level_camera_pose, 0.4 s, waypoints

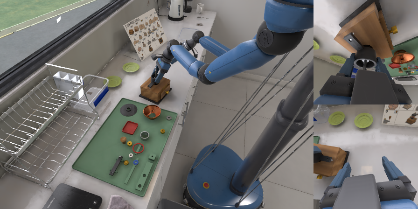R 119 735 1172, -64 75 13, 20 0 98, 94. L 1 755 979, -44 89 -13, 28 0 -96, 60. Base. Camera 1737, 1 71 70, 100 -1 0
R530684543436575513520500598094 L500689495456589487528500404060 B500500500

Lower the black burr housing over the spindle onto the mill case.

L500689495456589487528500404050
